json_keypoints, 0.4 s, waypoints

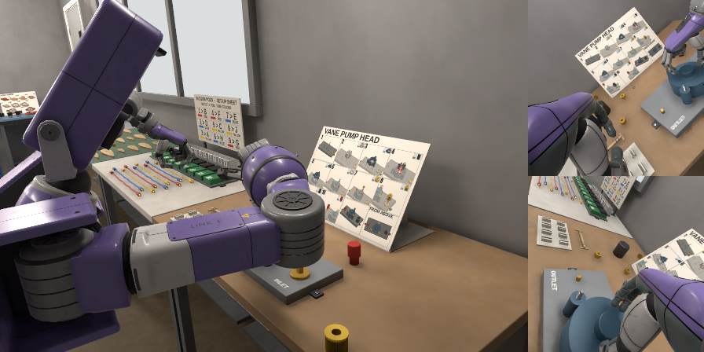R 524 104 112, -1 2 -100, 62 79 1, 52, tips 15 13 124, 23 80 125, 6 81 125, -10 40 66. L 392 366 220, 0 0 -100, -99 11 0, 8, tips 17 -31 106, 18 -63 108, 6 -43 74, -10 -40 66. Base. Camera 104 -717 517, 44 85 -30, 87 -48 -7
{"right": {"points": [525.1, 102.3, 231.9, 502.0, 76.0, 111.6, 546.5, 132.9, 112.3], "thumb": [15.2, 13.2, 124.4], "index": [23.1, 80.3, 125.4], "middle": [5.7, 80.6, 125.5], "ring": [-9.8, 40.3, 65.8]}, "left": {"points": [392.7, 365.7, 339.8, 378.6, 367.3, 219.9, 406.2, 364.4, 219.8], "thumb": [17.3, -30.5, 106.4], "index": [17.7, -63.2, 107.9], "middle": [6.2, -43.3, 73.6], "ring": [-9.8, -40.2, 65.6]}, "base": [0.0, 0.0, 0.000]}

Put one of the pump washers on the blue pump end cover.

{"right": {"points": [474.3, -9.3, 313.5, 447.1, -33.5, 193.5, 499.5, 16.9, 193.5], "thumb": [15.4, 12.4, 124.5], "index": [23.2, 80.4, 125.4], "middle": [5.8, 80.7, 125.4], "ring": [-9.8, 40.7, 65.3]}, "left": {"points": [382.7, 348.1, 282.6, 372.2, 355.6, 162.4, 395.6, 339.8, 162.7], "thumb": [17.3, -30.1, 106.6], "index": [17.5, -63.6, 108.1]}}
